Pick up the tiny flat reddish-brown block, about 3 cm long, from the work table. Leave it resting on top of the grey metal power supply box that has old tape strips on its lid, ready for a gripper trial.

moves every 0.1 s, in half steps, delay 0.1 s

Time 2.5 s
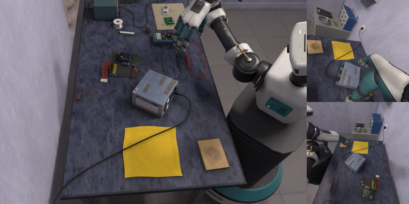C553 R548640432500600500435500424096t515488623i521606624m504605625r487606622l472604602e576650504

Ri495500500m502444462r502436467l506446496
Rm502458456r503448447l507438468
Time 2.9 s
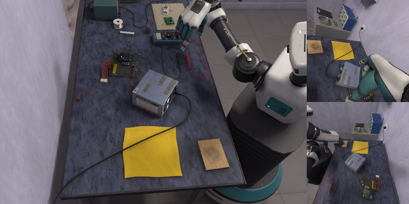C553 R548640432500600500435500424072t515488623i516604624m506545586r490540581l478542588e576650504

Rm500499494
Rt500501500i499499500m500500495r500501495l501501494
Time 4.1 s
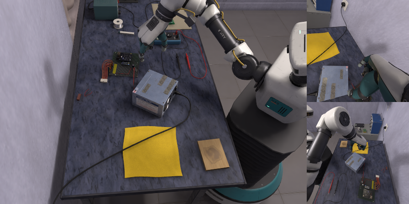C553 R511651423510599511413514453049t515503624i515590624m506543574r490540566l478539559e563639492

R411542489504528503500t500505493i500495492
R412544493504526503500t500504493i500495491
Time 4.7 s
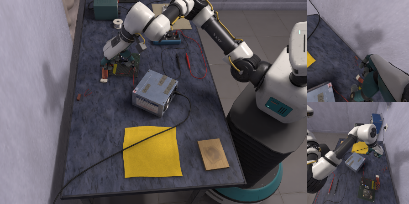C553 R481668420513599510403514481032t516514610i516579609m506543574r490540566l478539559e554635481

R420558504499522508500t501503497i501496499m501500500r500501500l501500500
R422560507496520510500t501506496i500497497r500500501
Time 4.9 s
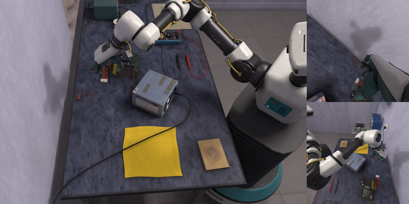C553 R472675421512599509401512490027t516518610i516576610m506543574r490540566l479539559e551635477

R426560507496520511500i500496499m500500501r500500501l500500501
R426564505494518511500t499501499i501491498m500500499r500500499l500500499
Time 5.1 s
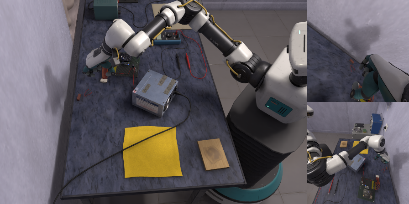C553 R463682421510599507401510497023t516521607i516575608m507543574r490540566l479539559e548635473

R430562504494514511500t500507498i502485495m500500497r500500497l500500498
R437558503494512511500t500499499i500498499m499500500r500500499l500499500
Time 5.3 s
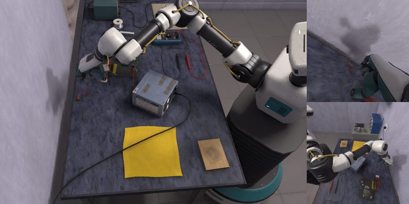C553 R455690422507600505400507503019t516522606i517569607m506543574r490540566l479539559e545635469

R447550503494508511500t501507498i500496499m500500499r500500499l500500499
R459542501494506509500t501498501i499507503m500500502r500500502l500500501
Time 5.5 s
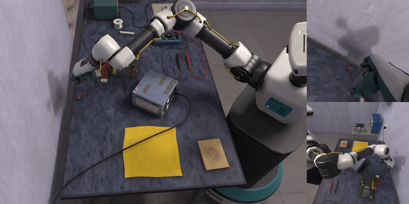C553 R448697422504600503400503507015t516524605i518565605m506543573r490540565l479539559e542636464

R476526500495504507500i499505502
R492508501
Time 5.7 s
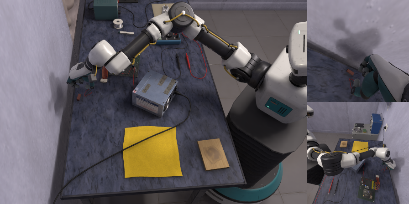C553 R444702422501600501400501509014t517526606i517567607m506543573r490540565l479539559e539637460

hold
hold
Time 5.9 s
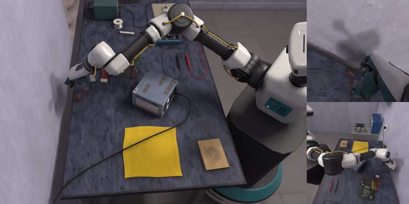C553 R443702422500600500400500509018t517524606i517570608m506543574r490540566l479539559e539638460

hold
hold
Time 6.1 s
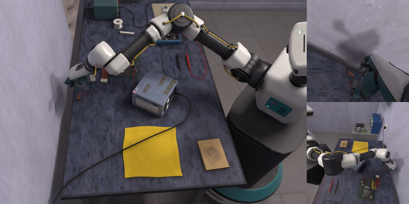C553 R443702422500600500400500509018t517523606i517570608m506543574r490540566l479539559e539638460

hold
R508492501
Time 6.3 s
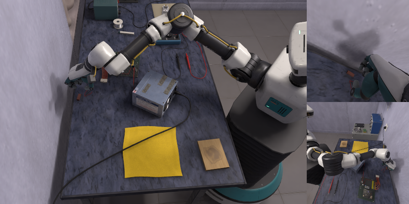C553 R443702422500600500400500509018t517523606i517570608m506543574r490540566l479539559e539638460

hold
hold
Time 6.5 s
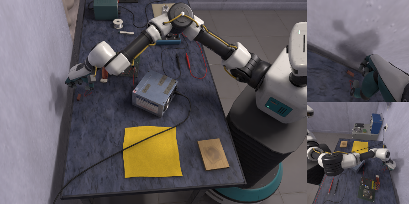C553 R443702422500600500400500509018t517523606i517570608m506543574r490540566l479539559e539638460

hold
R494516499t500501500i500499500
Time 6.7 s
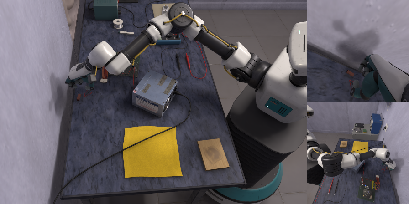C553 R443702422500600500400500509018t517523606i517570608m506543574r490540566l479539559e539638460

R484536497t500504499i501496499m500500498r500500498l500500499
R483546495t500501500i500499500m499500500r500500499l501500500
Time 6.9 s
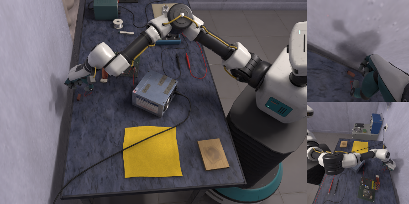C553 R442705422500600500400500509018t517524606i517570608m506543574r490540566l479539559e538638459

R487540496t500503499i501497499m500500498r500500498l500500499
R494532499t500499500i500499500m500500501r500500501l500500501
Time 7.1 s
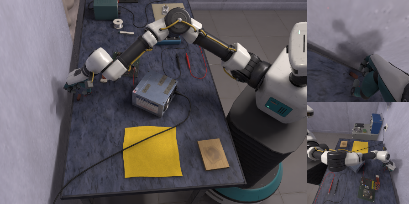C553 R439710421500600500400500509015t517525606i517568607m506543573r490540565l479539559e537639455

R502524502t500502499i500497499m500500499r500500499l500500499
R504516501t500499501i500501501m500500501r500500501l500500501
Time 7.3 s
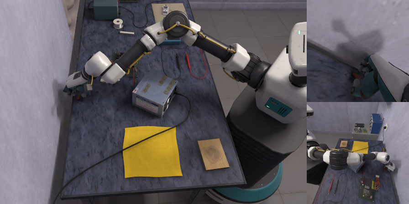C553 R438714421500600500400500509014t517526606i518567607m506543573r490540565l478539559e535640452

R504510501t500501500i500498500l501500500
R504504501t500503501i500497501l500500501
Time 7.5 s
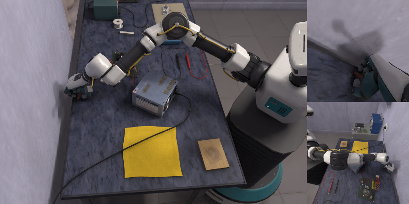C553 R438716421500600500400500509014t517526606i517567607m506543573r490540565l478539559e535641452

Rt500501500i500498500
R506498501t500504499i500497499m500500498r500501498l500501498
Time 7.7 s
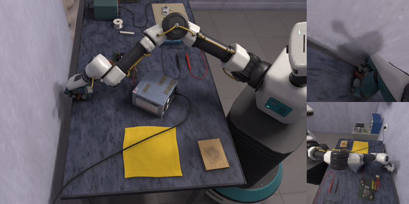C553 R438717421500600500400500509011t517528606i517565608m506543574r490540566l479539559e535641452

Rt500500499i500499500m500500501r500500501l501500500
Rt500502499i500497499m500500499r500500499l501500499
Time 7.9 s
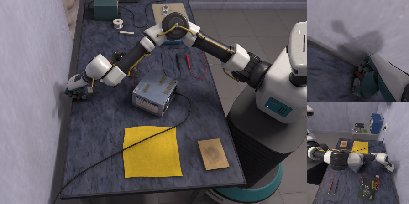C553 R438717421500600500400500509010t517529606i518564607m506543573r490541565l478539558e535642452

R504498501t500503501i500496501m500500502r500500501l500500501
Ri500495500l500500501
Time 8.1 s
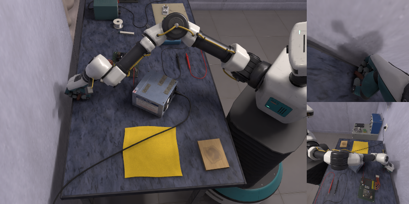C553 R438717421500600500400500509008t517530605i518563607m506543573r490540565l479539559e535642452

Rt500503501i500496501
Rt500503500i500495500
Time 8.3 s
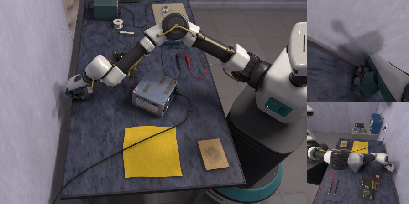C553 R438717421500600500400500509005t517532606i518560608m506543574r490540566l479539559e535642452

Rt500503500i500495500
Rt500503500i501495500
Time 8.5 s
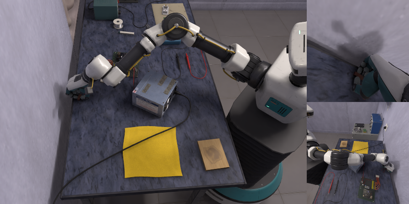C553 R438717421500600500400500509002t517533607i518558608m506543574r490541566l479539560e535642452

Rt500499499i500499499
Rt501502498i501497498m500500498r500500498l500500498
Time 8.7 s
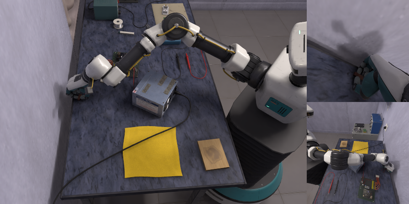C553 R438717421500600500400500509001t517534607i518557609m506543574r490541566l479539560e535642452

Ri501497497m500500497r500500497
Rt501504498i501496498m500500497l501500497
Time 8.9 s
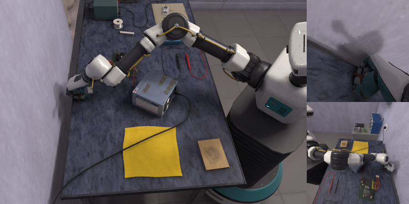C553 R438717421500600500400500509001t517533606i519556608m506543573r490541565l479539559e535642452

Rm500500497r500500497
Rt500503499m500500497r500500497l501501498
